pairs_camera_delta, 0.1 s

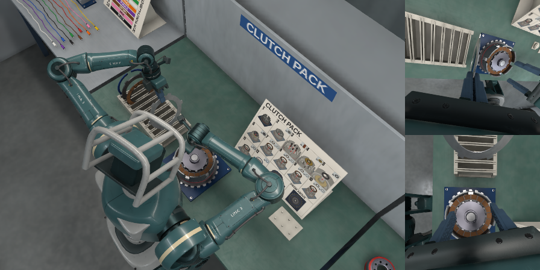R -51 30 1432, -19 16 97, 61 -76 25, 72. L -164 -146 1448, 19 67 72, 60 50 -63, 2. Base. Camera 2328, -1 -48 -88

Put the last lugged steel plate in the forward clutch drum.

R: position x=-6 y=-15 z=-17 rotation rx=+7.7 ry=-5.5 rz=-2.8 | L: position x=+18 y=+24 z=-22 rotation rx=-7.5 ry=+5.4 rz=-2.9 grip=-2 | base forward=+0 left=+0 turn_left=+0.0
